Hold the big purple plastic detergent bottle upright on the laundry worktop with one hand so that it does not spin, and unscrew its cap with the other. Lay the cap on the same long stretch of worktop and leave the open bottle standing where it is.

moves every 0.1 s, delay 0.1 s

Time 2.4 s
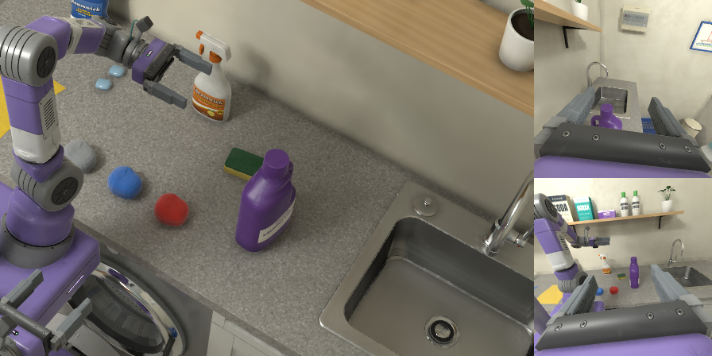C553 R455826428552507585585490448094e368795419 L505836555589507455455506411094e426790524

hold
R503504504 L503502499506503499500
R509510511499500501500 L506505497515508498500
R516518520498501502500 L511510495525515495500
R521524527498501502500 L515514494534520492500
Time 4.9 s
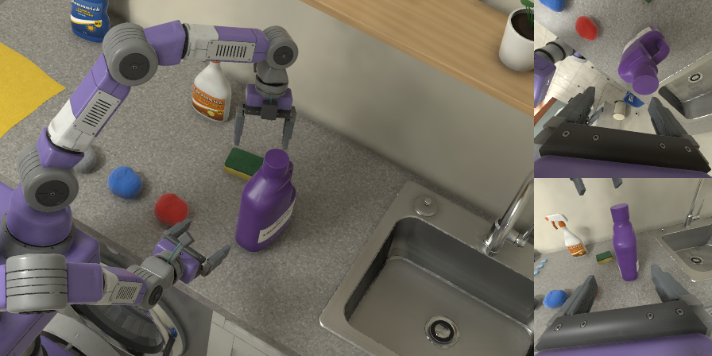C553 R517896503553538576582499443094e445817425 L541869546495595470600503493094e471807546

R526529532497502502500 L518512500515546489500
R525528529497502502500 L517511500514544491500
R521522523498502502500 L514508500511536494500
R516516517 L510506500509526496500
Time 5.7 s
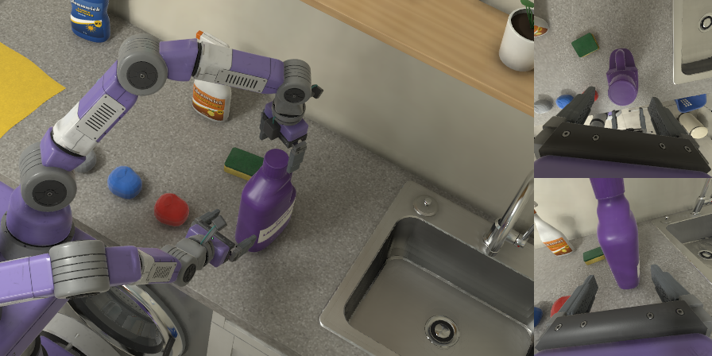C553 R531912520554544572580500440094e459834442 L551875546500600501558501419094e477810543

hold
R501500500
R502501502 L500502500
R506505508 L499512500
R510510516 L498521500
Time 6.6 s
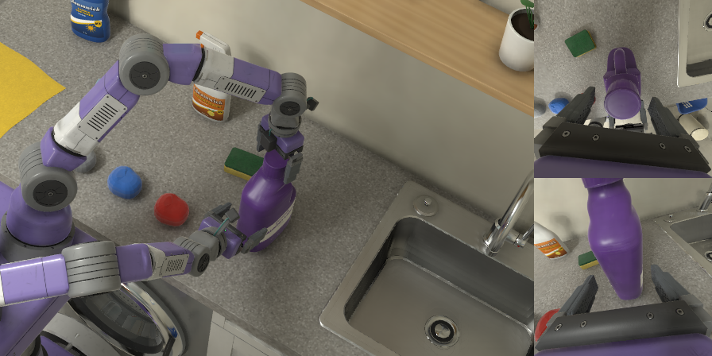C553 R539919530553544572580501440094e463844448 L551887546500600500559499419094e478811544

R511509515 L499507500
R509507512
R507505510 L500500500
R506505507
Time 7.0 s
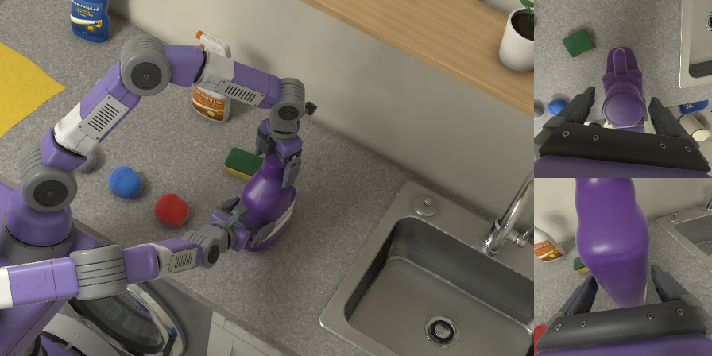C553 R543922536553544572580500440094e465854453 L551889546500600500559500419094e478811544

hold
R501501501500500500460
R500500500500500500460
R500500500500500500460
hold
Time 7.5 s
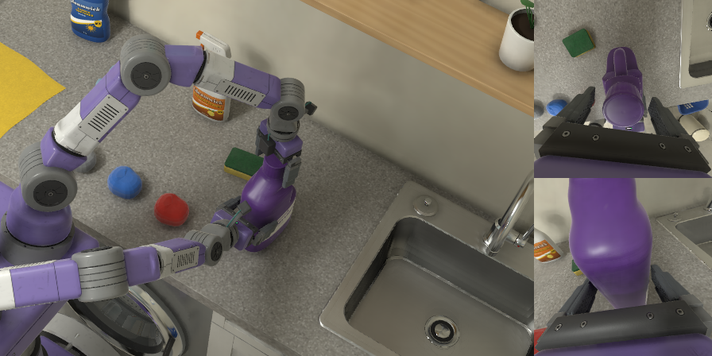C553 R545923538554544572580500440094e466857454 L551889546500600500559500419094e478811544

R500500500500500500460
R500500500501500500490
R500500500501500500490
R500500500500500500490
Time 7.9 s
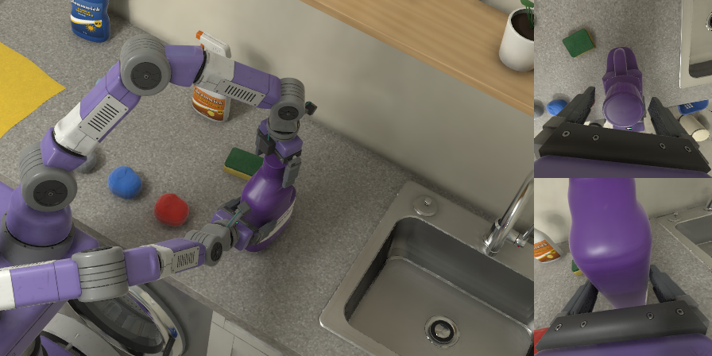C553 R545923538554544572580500440088e466857454 L551889546500600500559500419094e478811544

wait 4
L501500500500500500477
L501500501500500500460
L501500500500500500460
L500500500500500500460
L500500500500500500460
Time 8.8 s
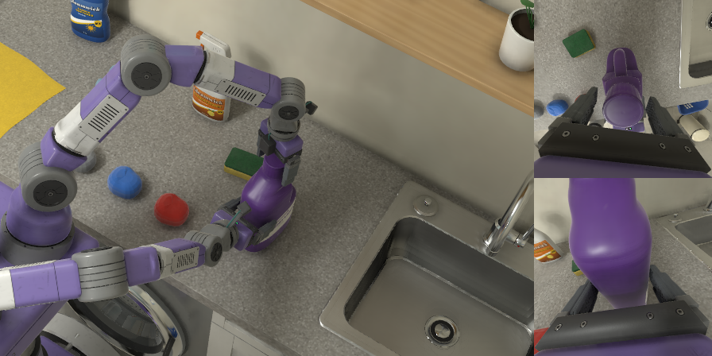C553 R545923538554544572580500440088e466857454 L551889546500600500559500419079e478811544

L500500500500500500460
L500500500500500500490
L500500500500499500490
L500500500500495500490
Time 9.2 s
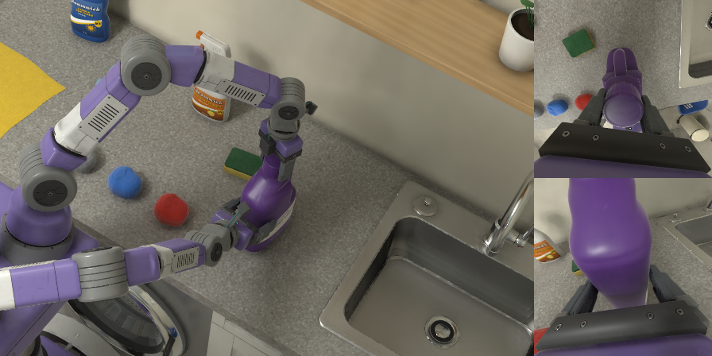C553 R545923538554544572580500440088e466857454 L551889546500600500559500419058e478811544

L500500500500490500500
L500500500500481500500
L501500500500474500500
L501500500500466500500
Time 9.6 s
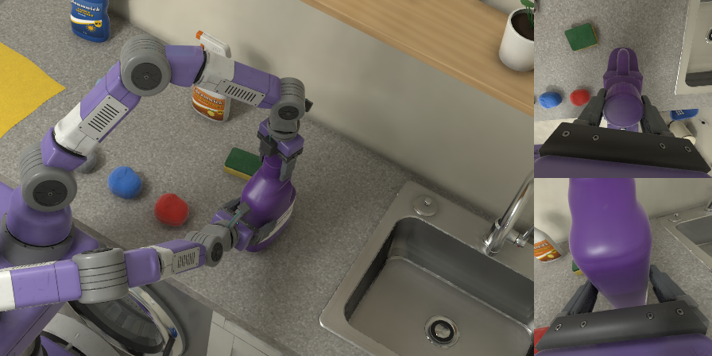C553 R545923538553544572581500441088e466858453 L551889546500600500572500431058e478811544

L501500500500458500500
L501500500500452500500
L500500500500449500500
L500500500500448500500
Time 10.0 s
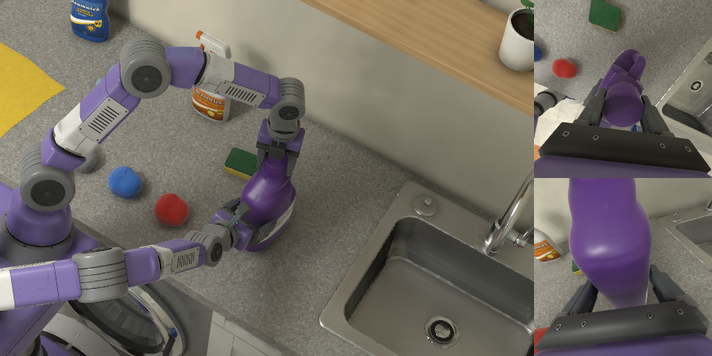C553 R544923538553544572580500440088e466857453 L551889546500600500599500487058e479811542

L500500500500448500500
L500500500500449500500
L500500500500449500500
L500500500499448500500
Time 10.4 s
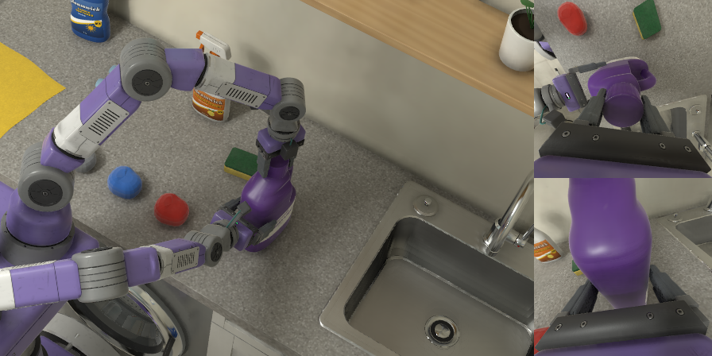C553 R544923538553544572580500440088e466857453 L551889546501600500580499560058e479810540

L500500500499448500500
L500500500499448500500
L500500500499448500500
L500500500499448500500
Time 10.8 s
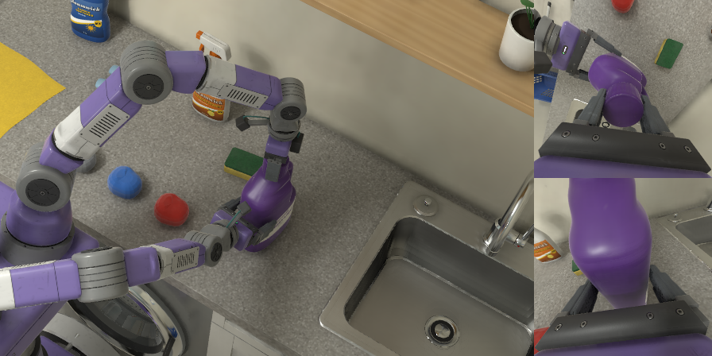C553 R544923538553544572580500440088e466857453 L551889546500600501514499599058e479809538

L500500500499448500500
L500500500499448500500
L500500499499448499500
L500500499500448499500
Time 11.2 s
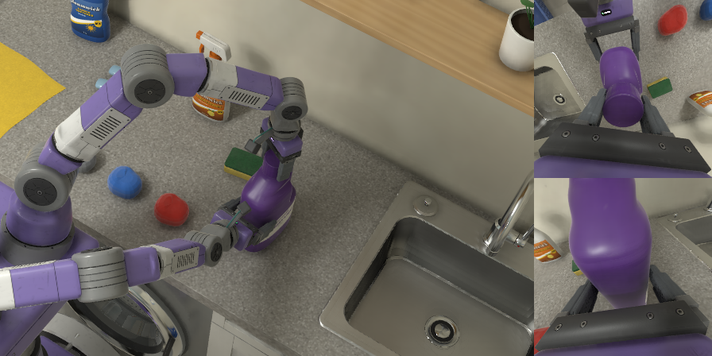C553 R544923538553544572580500440088e466857453 L551889546500600500440499580058e480809535

L500500499499448499500
L500500499499448499500
L501500499500448499500
L501500499500448499500
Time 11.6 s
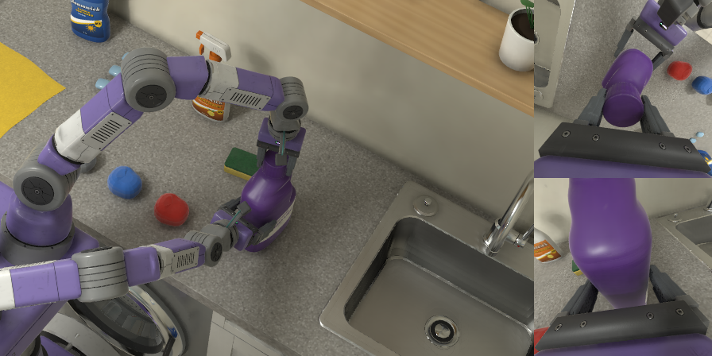C553 R544923538553544572580500440088e466857453 L551889546499600500401499515058e481809533

L501500499500449499500e499499497
L501500499500449499500
L501501500500448499500
L501501500501448499500
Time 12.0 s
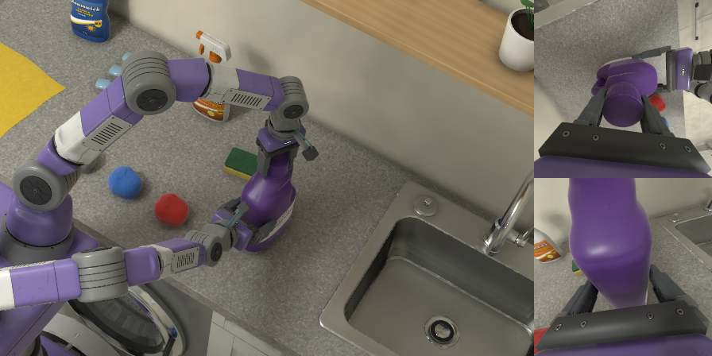C553 R544923538554544572580500440088e466857453 L551888546499600500414499450058e481809531

L500501500501450499500
L501501500500460500500
L501501500500473500500
L501499500500486500500
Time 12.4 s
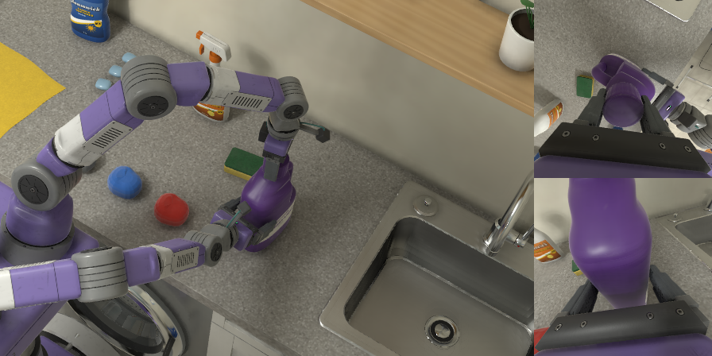C553 R544923538554544572580501440088e466857454 L551888546500600500472500404058e481809527

L500497500
L500496500
L500496500500500500500
hold
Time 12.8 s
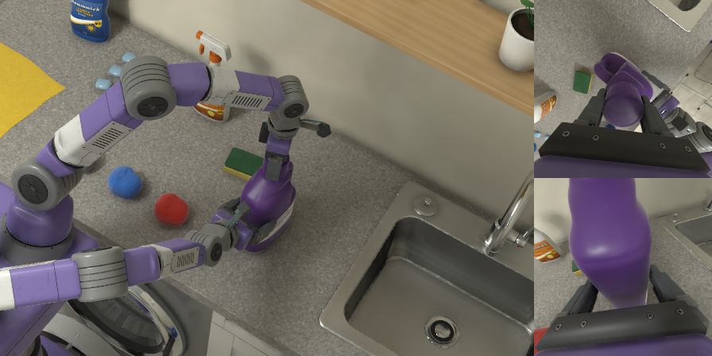C553 R544923538554544572580500440088e466857454 L551887546500600500480500402058e481808527

hold
hold
L500490501
L500478501
L499469501500501500500
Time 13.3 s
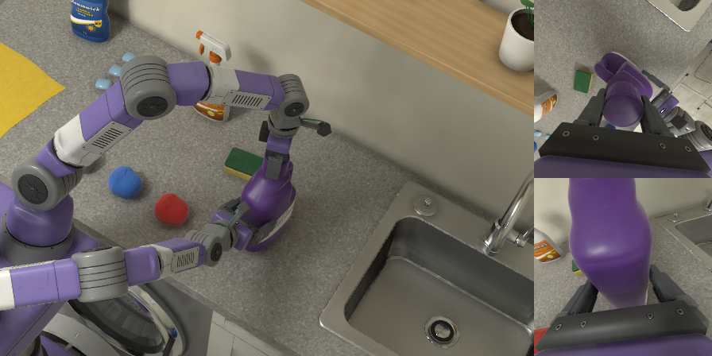C553 R544923538554544572580500440088e466857454 L551885546500600500480500402058e481808527

R500500500500500500514 L496469503500503500500
L483479512500512500500
L469491522500523500500
L460501528500529501500
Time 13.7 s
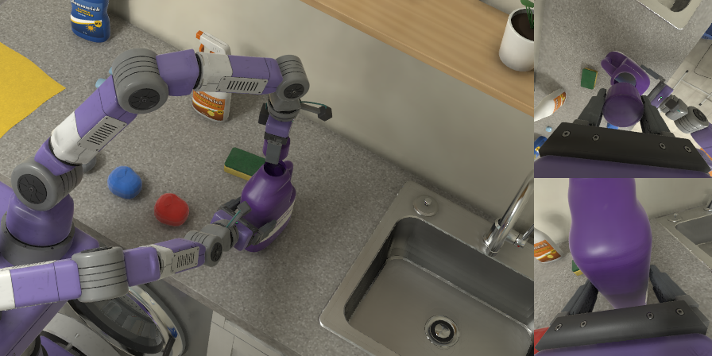C553 R545923538554544572580500440088e466857454 L548873548501600500472500404058e476805529

L458506530500530501500
L458508530500531500500
L458508530500531500500
L458508530500531501500
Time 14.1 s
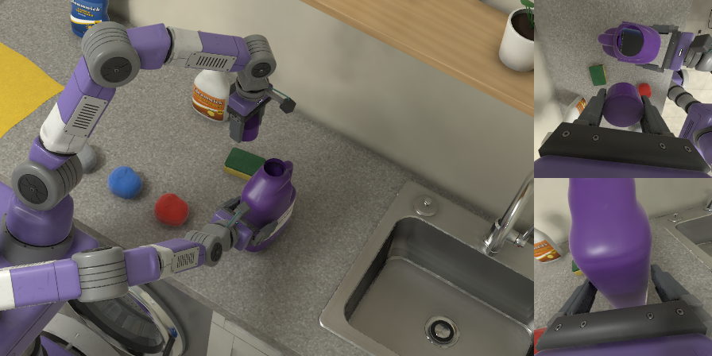C553 R545923538554544572580501440094e466857453 L530875562501600500433500426058e461799539

R499499500 L460512528500532501500
R495496494 L468523523500534500500
R491492486 L477534516500536500500
R488488480 L488544508501535500500
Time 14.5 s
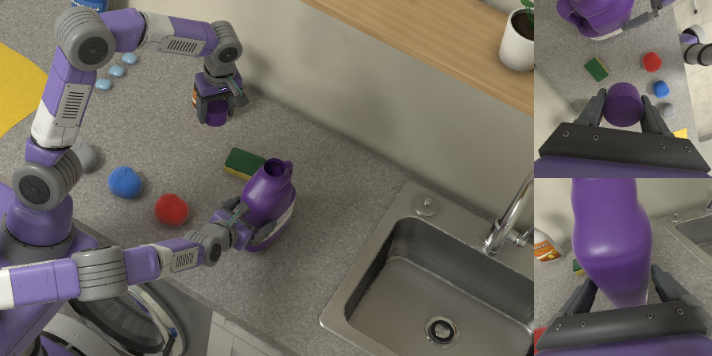C553 R543923537554544572580500440094e465855453 L514882574500600500406500467058e450797545

R485487477 L496550502501533500500
R483485475 L500552501500532500500
R481482474 L501551501500532500500
R480476473 L500551500500532500500
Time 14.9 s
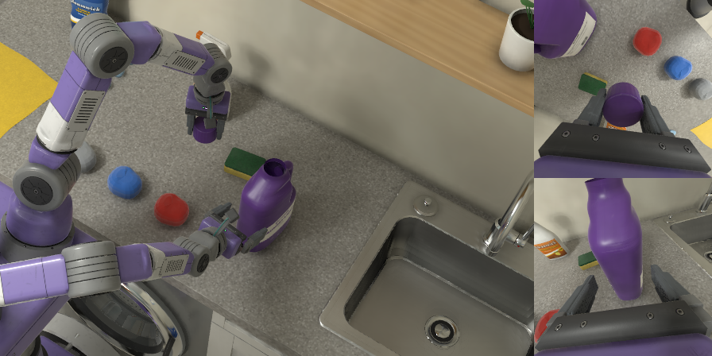C553 R538918529554544572580500440094e462842447 L511900576500600500401500511058e460800542

R479472471 L500552500500533499500
R478471470 L500552500500533499500
R478471470 L500551500500531500500
R479472473 L500549500500525500500
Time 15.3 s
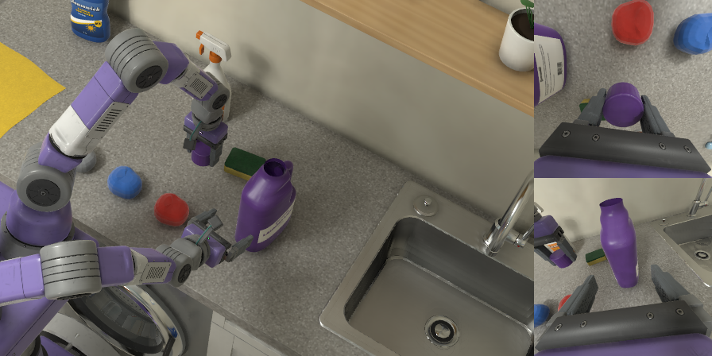C553 R528905515554544572580500440094e455827438 L511925576500600500421500561058e476809544

R482475476 L501546500500518499500
R486481482 L500537500500509499500
R491488487 L500527500
R495494494 L500518499
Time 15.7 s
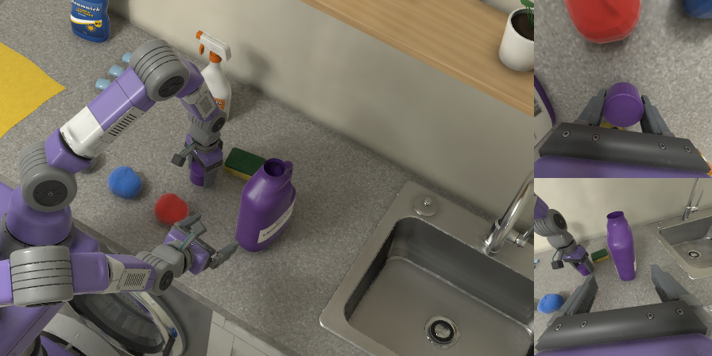C553 R520895504554544572580500440094e446817428 L511945576500600500440500580058e485821550

L500512499500500500519
L500506500
hold
hold
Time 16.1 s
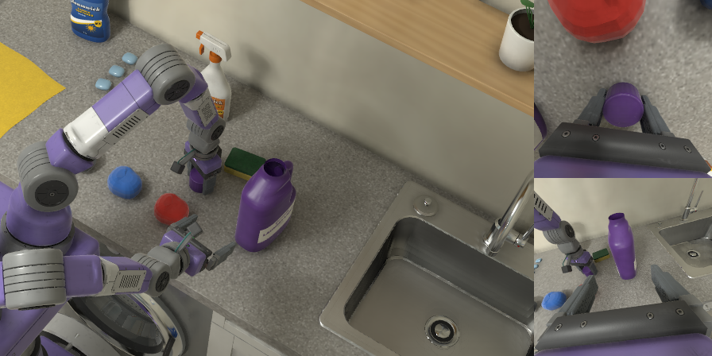C553 R518893502554544572580500440094e444816426 L511951576500600500440500580058e488825552

hold
hold
hold
hold
L501490500501500500508
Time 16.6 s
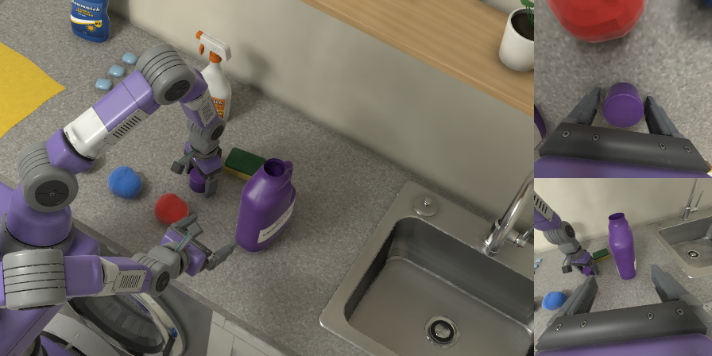C553 R518893503554544572580500440094e444816426 L511951576500600500440500580077e488825552

L500480499501500499517
L500471499
L499465499
L500459500
